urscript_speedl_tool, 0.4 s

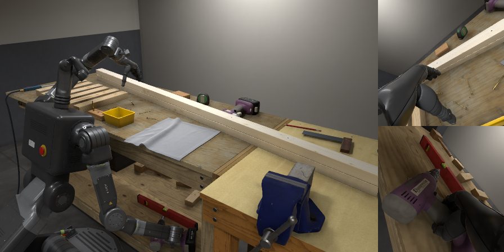R -90 1177 1188, 1 99 13, 2 -14 99, 28, tips 18 24 123, 20 73 125, 4 60 126, -12 61 122, -26 75 109. L -301 410 1529, 0 100 0, -63 0 -78, 96, tips 15 12 123, 21 -106 124, 4 -106 125, -13 -107 122, -28 -104 102. Camera 1483, 0 40 92, 100 1 0

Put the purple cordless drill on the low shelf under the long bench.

speedl(in_tool([0.000, 0.000, 0.000, 0.00, 0.00, 0.00]), a=5) # right
rq_move(61) # right
set_thumb([-0.005, -0.049, 0.000]) # right
set_index([0.001, 0.023, 0.000]) # right
set_middle([0.000, 0.048, -0.001]) # right
set_ring([0.000, 0.049, 0.000]) # right
set_little([-0.004, 0.026, 0.001]) # right
speedl(in_tool([-0.001, 0.000, 0.000, 0.00, 0.00, 0.00]), a=5) # left
rq_move(0) # left
set_thumb([0.000, 0.000, 0.000]) # left
set_index([0.000, 0.000, 0.000]) # left
set_middle([0.000, 0.000, 0.000]) # left
set_ring([0.000, 0.000, 0.000]) # left
set_little([0.000, 0.000, 0.000]) # left
